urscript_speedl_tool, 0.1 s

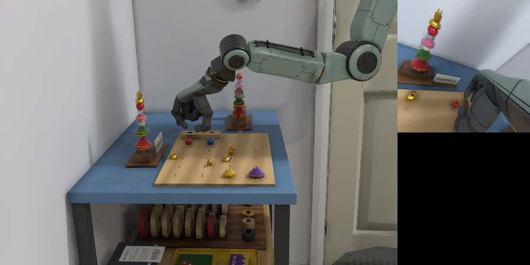R -34 347 1178, -5 100 5, -75 -7 66, 15, tips 22 33 129, 23 80 130, 8 53 89, -13 49 80. Base. Camera 1155, -1 29 96, 100 4 0

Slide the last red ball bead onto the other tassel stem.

speedl(in_tool([0.006, 0.001, 0.047, 0.00, 0.00, 0.00]), a=5)
rq_move(223)
set_thumb([0.000, 0.000, 0.000])
set_index([0.000, 0.000, 0.000])
set_middle([0.000, 0.000, 0.000])
set_ring([0.000, 0.000, 0.000])
set_base([0.000, 0.000, 0.00])
